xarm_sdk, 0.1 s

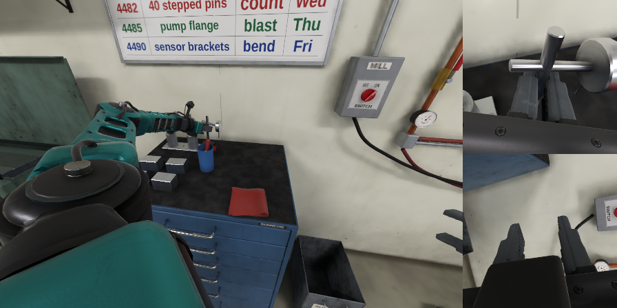R 569 3 172, 33 89 -32, 24 25 94, 42. L 457 794 135, 86 28 -43, 30 -95 -1, 12. Camera 94 76 467, 49 70 -52, 82 -57 0
right.set_servo_cartesian([568.9, 3.4, 172.3, 108.7, -7.8, 157.2])
right.set_gripper_position(377)
left.set_servo_cartesian([457.2, 794.0, 135.5, -178.1, -64.7, 15.6])
left.set_gripper_position(109)

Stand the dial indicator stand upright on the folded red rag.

right.set_servo_cartesian([567.4, 1.1, 173.3, 108.5, -7.7, 157.2])
left.set_servo_cartesian([455.3, 793.4, 163.5, -178.9, -66.0, 16.7])
left.set_gripper_position(0)
